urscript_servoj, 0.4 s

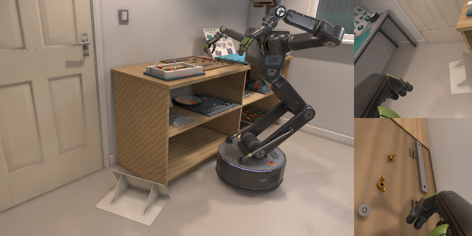R joints 119 125 -94 95 91 -75 -47, 225 -668 903, 4 -23 -97, 98 18 0, 38, tips 15 20 124, 24 73 125, 6 74 125, -10 40 66, -22 39 59. L joints 66 121 -38 125 110 -72 14, 281 431 1058, 0 0 -100, -100 0 0, 96, tips 15 12 123, 21 -106 124, 4 -106 125, -13 -107 122, -28 -104 102. Torso joints 322. Base. Camera 840 1793 1254, -13 -92 -37, -99 12 3
servoj([2.0816, 2.1818, -1.6467, 1.6508, 1.5833, -1.3111, -0.8145]) # right
rq_move(154) # right
set_thumb([0.015, 0.020, 0.124]) # right
set_index([0.024, 0.073, 0.125]) # right
set_middle([0.006, 0.074, 0.125]) # right
set_ring([-0.010, 0.040, 0.066]) # right
set_little([-0.022, 0.039, 0.059]) # right
servoj([1.1603, 2.1069, -0.6617, 2.1859, 1.9147, -1.2530, 0.2528]) # left
rq_move(0) # left
set_thumb([0.015, 0.012, 0.123]) # left
set_index([0.021, -0.106, 0.124]) # left
set_middle([0.004, -0.106, 0.125]) # left
set_ring([-0.013, -0.107, 0.122]) # left
set_little([-0.028, -0.104, 0.102]) # left
set_torso([0.322])
set_base([0.000, 0.000, 0.0000])

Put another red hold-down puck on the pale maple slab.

servoj([2.0891, 2.1918, -1.6778, 1.6232, 1.5728, -1.2871, -0.8507]) # right
set_thumb([0.015, 0.021, 0.124]) # right
set_ring([-0.010, 0.040, 0.065]) # right
set_little([-0.021, 0.039, 0.059]) # right
servoj([1.1616, 2.1082, -0.6667, 2.1885, 1.9126, -1.2492, 0.2527]) # left
set_torso([0.324])
